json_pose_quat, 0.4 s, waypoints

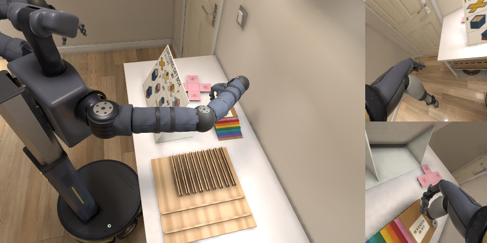R 628 -322 105, 0 0 -100, 22 97 0, 15, tips 15 29 124, 23 56 125, 6 62 126, -10 43 56, -22 41 51. L 318 374 282, 0 0 -100, -100 0 0, 96, tips 15 12 123, 21 -106 124, 4 -106 125, -13 -107 122, -28 -104 102. Base. Camera -168 -729 1002, 50 38 -78, 66 -75 6
{"right": {"position": [0.628, -0.322, 0.105], "rotation": [0.001, -0.113, -0.994, -0.001], "gripper": 0.015, "thumb": [0.015, 0.029, 0.124], "index": [0.023, 0.056, 0.125], "middle": [0.006, 0.062, 0.126], "ring": [-0.010, 0.043, 0.056], "little": [-0.022, 0.041, 0.051]}, "left": {"position": [0.318, 0.374, 0.282], "rotation": [0.000, -0.707, 0.707, 0.000], "gripper": 0.096, "thumb": [0.015, 0.012, 0.123], "index": [0.021, -0.106, 0.124], "middle": [0.004, -0.106, 0.125], "ring": [-0.013, -0.107, 0.122], "little": [-0.028, -0.104, 0.102]}, "base": [0.000, 0.000, 0.000]}

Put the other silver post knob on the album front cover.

{"right": {"position": [0.647, -0.311, 0.096], "rotation": [0.000, -0.118, -0.993, 0.000], "gripper": 0.000, "thumb": [0.015, 0.040, 0.121], "index": [0.023, 0.055, 0.124], "middle": [0.005, 0.052, 0.121], "ring": [-0.011, 0.043, 0.056], "little": [-0.021, 0.041, 0.051]}, "left": {"position": [0.317, 0.374, 0.282]}}
